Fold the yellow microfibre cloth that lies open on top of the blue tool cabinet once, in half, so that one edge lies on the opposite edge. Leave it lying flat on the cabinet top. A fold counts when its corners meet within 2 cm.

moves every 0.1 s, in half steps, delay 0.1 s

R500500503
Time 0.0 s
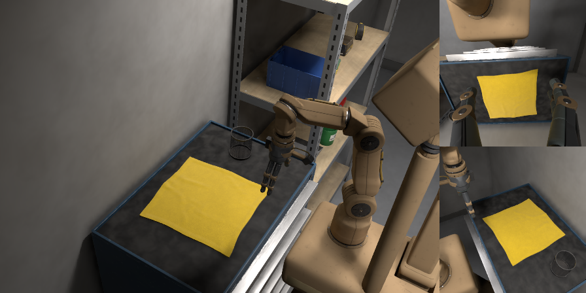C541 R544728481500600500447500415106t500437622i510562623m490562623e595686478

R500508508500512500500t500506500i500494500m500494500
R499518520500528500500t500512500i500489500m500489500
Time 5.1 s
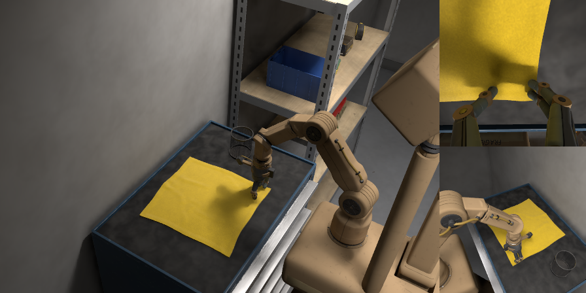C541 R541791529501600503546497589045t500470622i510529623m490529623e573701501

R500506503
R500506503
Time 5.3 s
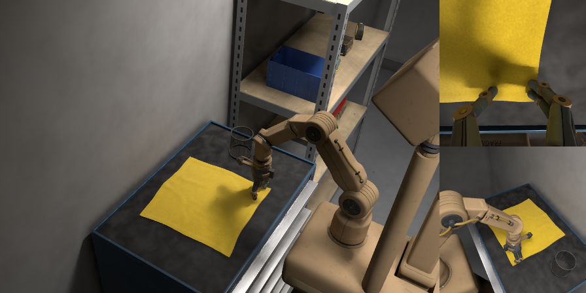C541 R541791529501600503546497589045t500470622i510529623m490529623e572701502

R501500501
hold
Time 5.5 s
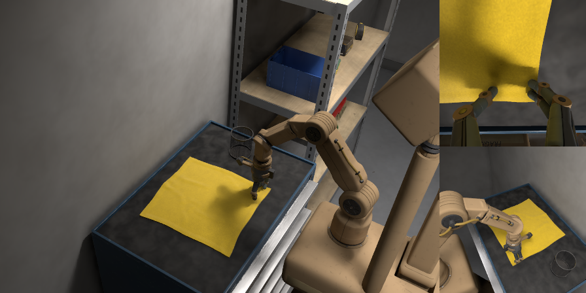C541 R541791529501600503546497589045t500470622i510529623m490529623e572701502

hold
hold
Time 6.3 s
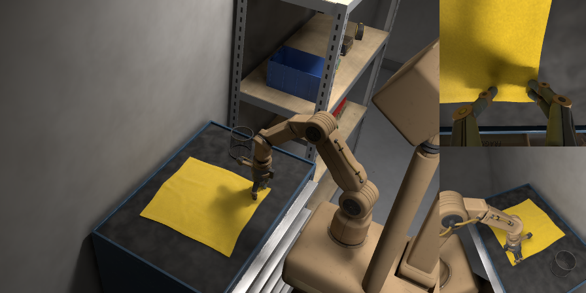C541 R541791529501600503546497589045t500470622i510529623m490529623e572701502

R497506500t500510499i500492499m500492499
R497506497t500520495i500485497m500484497
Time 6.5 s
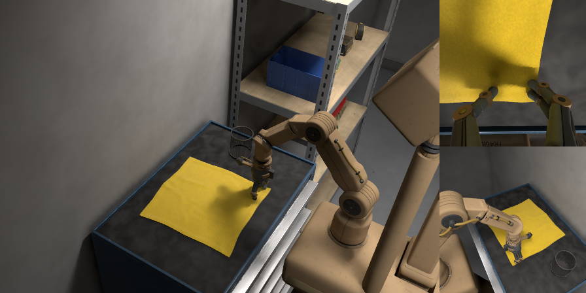C541 R541792529501600503546497589044t500471622i510529623m490529623e572701502

R497506497t500528489i500477493m500477493
R497504497501500499500t500525489i500478493m500479493
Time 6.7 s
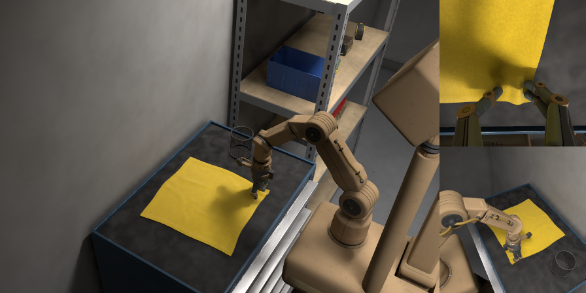C541 R540792528501600503546497589024t500482620i510520622m490520622e572701501

R497502497t500517493i500484495m500484495
R497502497t500508499i500491499m500491499
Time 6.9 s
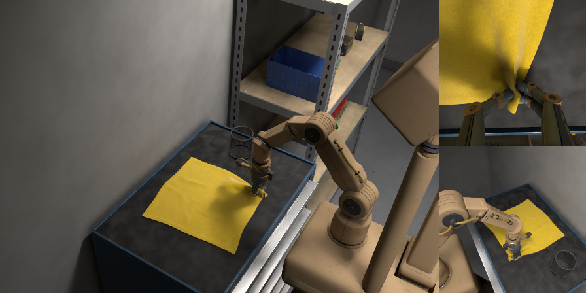C541 R540792527502600504546496589001t500495614i510509618m490510618e572701501

R497502497
R497500497501500499500t500509497i500490497m500489497
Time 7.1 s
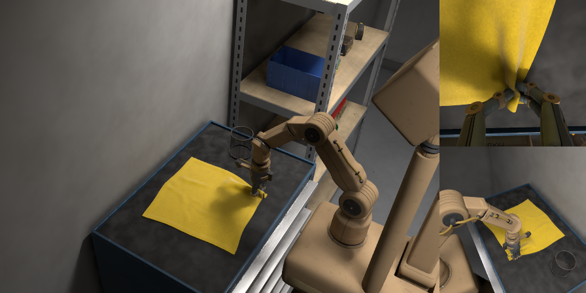C541 R540792527502600504546496589000t500495616i510509620m490510620e571701501

R497502497t500511495i500487495m500487495
Rt500514493i500485494m500485494
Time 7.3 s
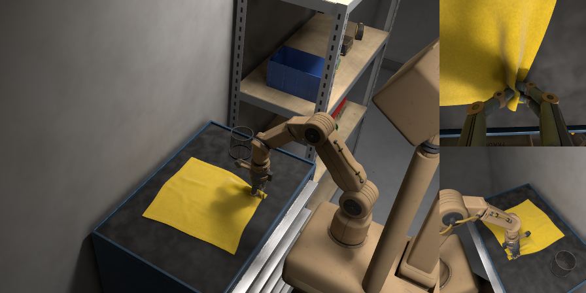C541 R539792526502600505546495589000t500495617i510509620m490509620e571701500

R499502499
Rt500515492i500485493m500484493
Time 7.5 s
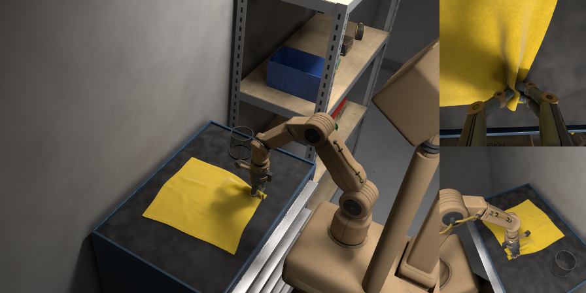C541 R539792526502600505546495589000t500495617i510509621m490509621e571701500

Ri500484493m500483493
Rt500516491
hold
Ri500483492m500483492
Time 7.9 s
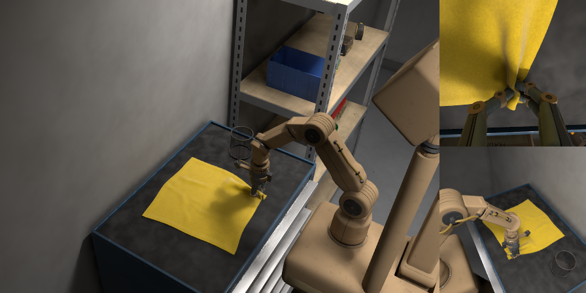C541 R539792526502600505546495589000t500495618i510508621m490509621e571701500

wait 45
R500494497
R497482494
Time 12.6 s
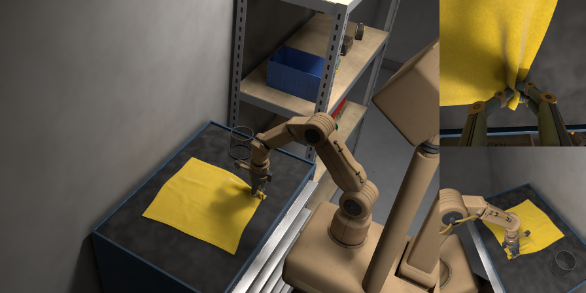C541 R539792526502600505546495589000t500495618i510508621m490509622e571701500

R496468490
R494456484t500517490m500483491
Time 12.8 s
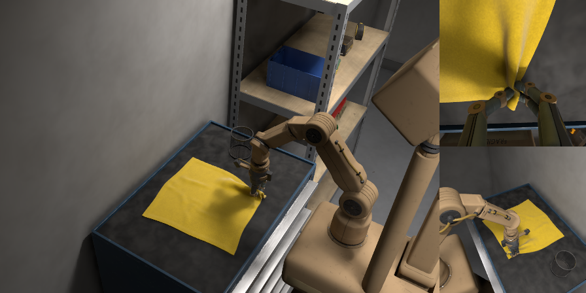C541 R539790525502600505546495589000t500495618i510508621m490509622e572700499

R490448474
R486444467
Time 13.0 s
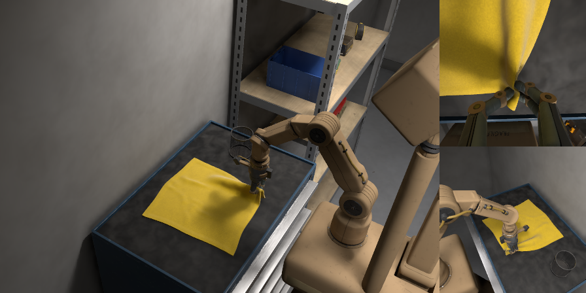C541 R538785523502600505546495589000t500495618i510508621m490509622e573698497

R484448458501500499500
R480456451503502497500
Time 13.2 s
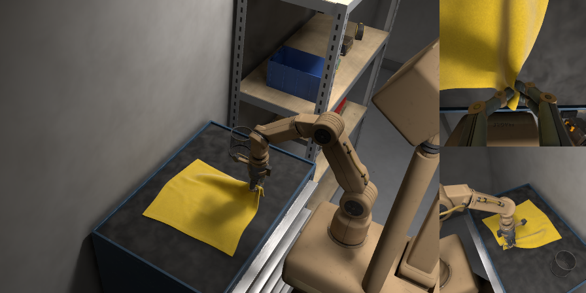C541 R536778518502600506546494588000t500495618i510508621m490509622e575695493

R476468443504502496500
R476478438504500496500
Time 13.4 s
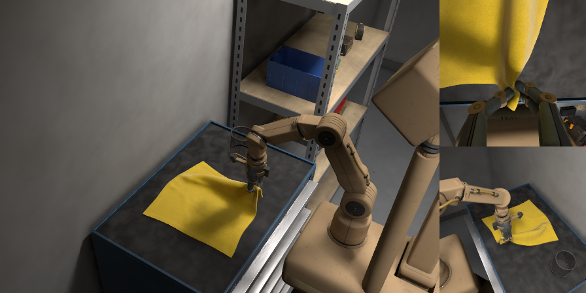C541 R534773512503600508547492588000t500495618i510508622m490509622e576694490

R475490436503500497500
R477502435503500497500
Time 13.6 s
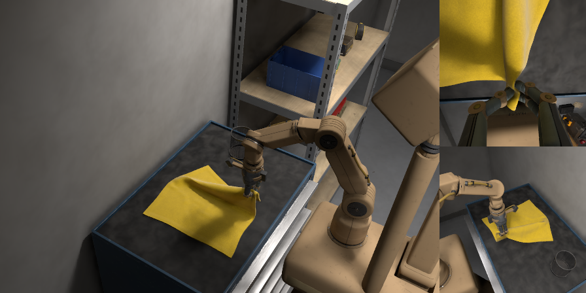C541 R531771505505599510546489588000t500495618i510508622m490509622e575693486

R475516436503500497500
R473528440503500497500
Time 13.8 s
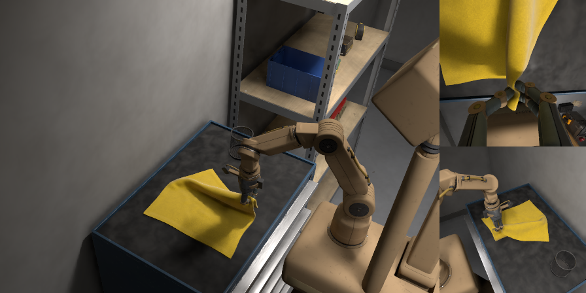C541 R528772498506599512546487588000t500495618i510508622m490509622e574694483

R475542448503500497500
R477550456501500499500
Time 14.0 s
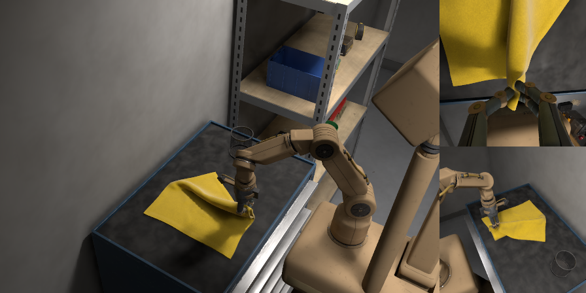C541 R525775491508599514546484587000t500495618i510508622m490509622e570696480

R483548469500500500500m500482491
R490544480500500500500
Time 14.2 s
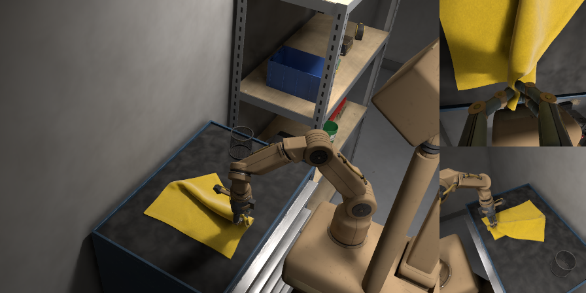C541 R523781486508599515546483587000t500495618i510508622m490509622e566698478

R494534487
R496524493
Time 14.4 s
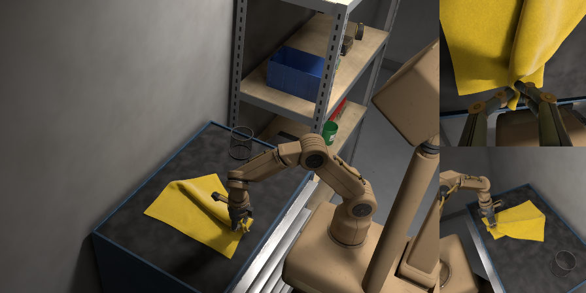C541 R522785484509598515546482587000t500495618i510508622m490509622e564701477

R497512497
hold
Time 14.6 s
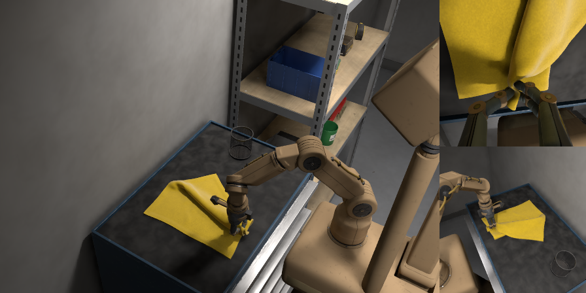C541 R522787484509598515546483587000t500495618i510508622m490509622e562702476

R500500503
hold
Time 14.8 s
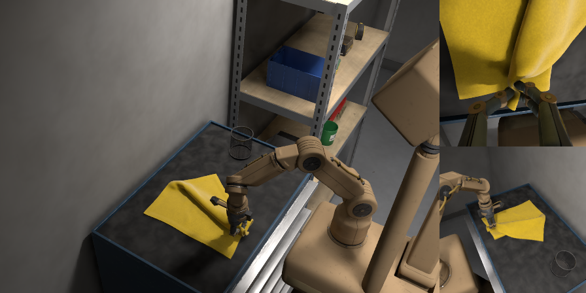C541 R522787483508599515546483587000t500495618i510508622m490509622e562702476

hold
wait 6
R503490506
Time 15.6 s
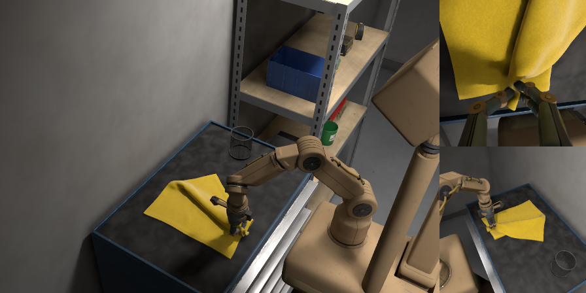C541 R522787483508599515546483587000t500495618i510508622m490509622e562702476

R505478509
R505468512
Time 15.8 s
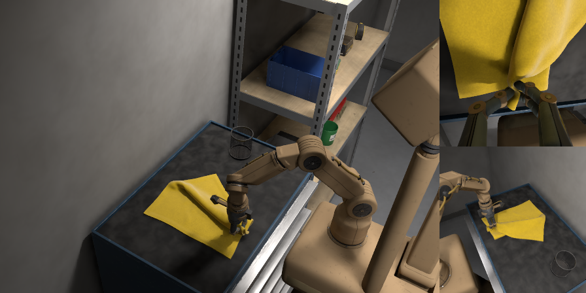C541 R522786484508599515546483587000t500495618i510508622m490509622e562702476

R506462513
R508458515
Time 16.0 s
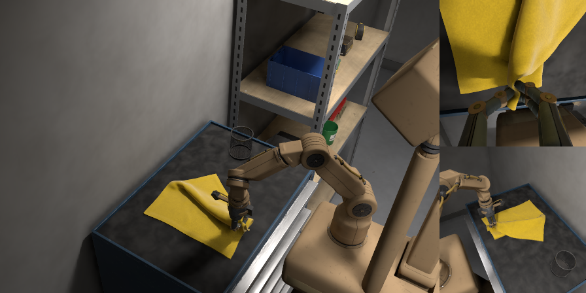C541 R522782485508599515546483587000t500495618i510508622m490509622e564700477

R505460512501500499500
R497478497
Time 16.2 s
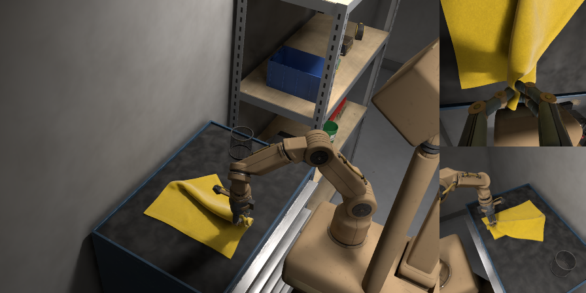C541 R523777486508599515546483587000t500495618i510508622m490509622e566698478

R491500484
R487520479
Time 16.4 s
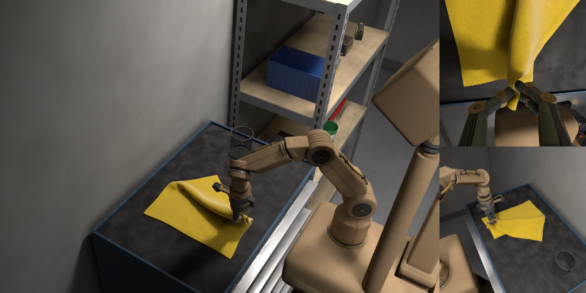C541 R523776485508598516546482587000t500495618i510508622m490509622e567698477

R487532479
R488538484
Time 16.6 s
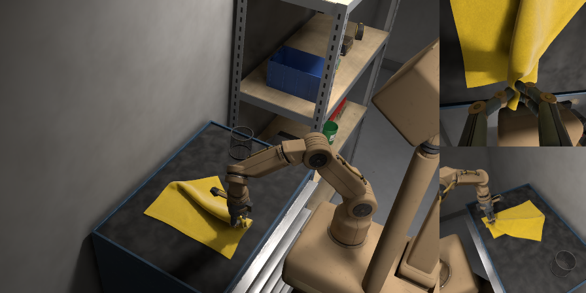C541 R521778483509598516546482587000t500495618i510508622m490509622e565699476

R492540488
R495534494
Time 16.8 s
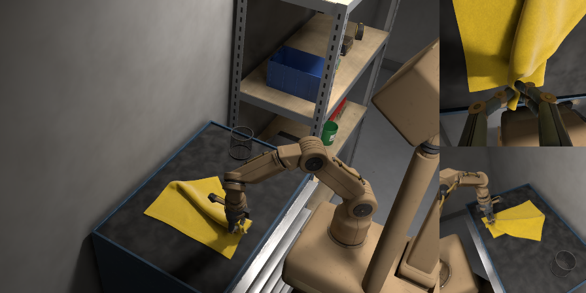C541 R520783481509598516546482587000t500495618i510508622m490509622e563702475

R497524497
R499512499
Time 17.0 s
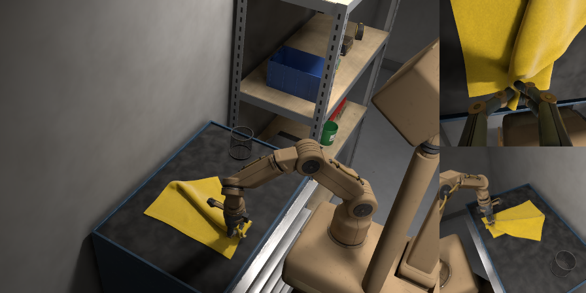C541 R519786480509598516546482587000t500495618i510508622m490509622e561704475

R500504500
hold
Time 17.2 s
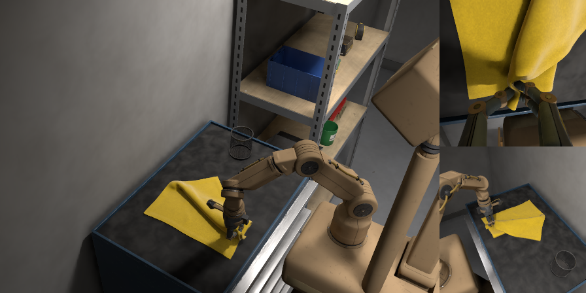C541 R519787480509598516546482587000t500495618i510508622m490509622e560704474

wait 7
R500504500
R500506500
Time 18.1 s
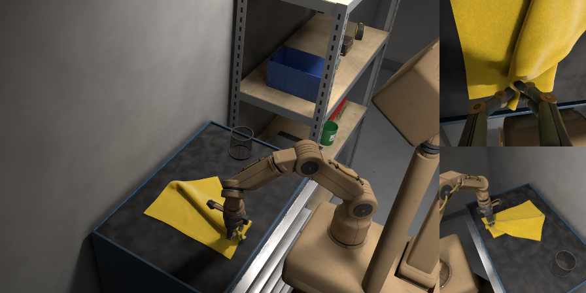C541 R519787480509598516546482587000t500495618i510508622m490509622e560704474

R500504500t500511494i500488494m500487494
R501502501t500499501i500498499m500498499
